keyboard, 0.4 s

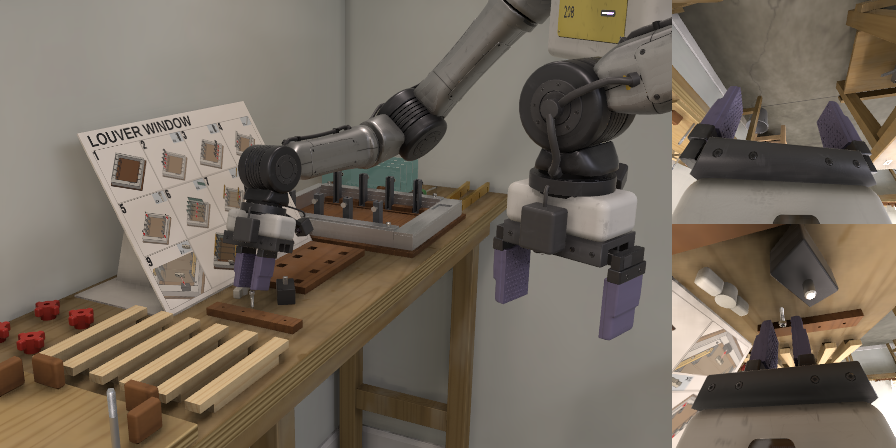R -129 410 1092, -16 94 -30, 88 0 -47, 20. L 197 255 624, 0 100 0, 66 0 -75, 94. Base. Camera 453, 0 28 96, 100 0 0

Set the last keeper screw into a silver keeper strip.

R> f7 x1
